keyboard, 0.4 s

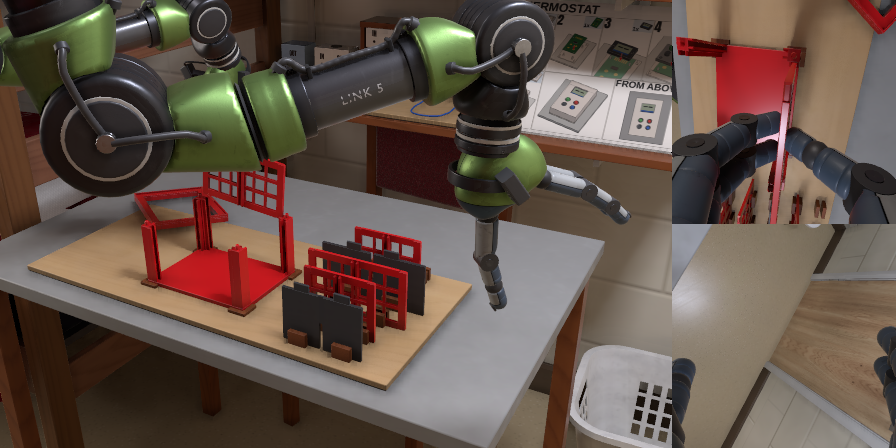R 219 347 688, 59 80 13, 78 -60 17, 126, tips 0 -75 146, 12 74 147, -12 74 147. L -196 402 1208, -11 99 -4, 50 9 86, 0, tips 0 7 144, 12 -8 146, -12 -9 146. Base. Camera 626, -1 41 91, 100 1 0

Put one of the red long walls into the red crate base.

L> a2 f8 w1 k1 l2 thumb 0 1 1
